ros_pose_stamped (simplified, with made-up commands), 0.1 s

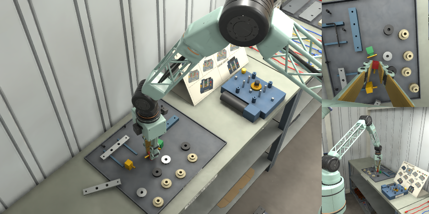R 761 358 830, 0 0 -100, -97 25 0, 23. Base. Camera 122 929 2099, 46 -46 -76, -73 -69 -3
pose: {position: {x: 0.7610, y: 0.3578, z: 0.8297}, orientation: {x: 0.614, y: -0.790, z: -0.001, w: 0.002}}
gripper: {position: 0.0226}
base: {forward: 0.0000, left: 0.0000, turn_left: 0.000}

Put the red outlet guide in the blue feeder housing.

pose: {position: {x: 0.7610, y: 0.3578, z: 0.8407}, orientation: {x: 0.614, y: -0.790, z: -0.001, w: 0.002}}
gripper: {position: 0.0000}
base: {forward: -0.0001, left: 0.0000, turn_left: 0.000}
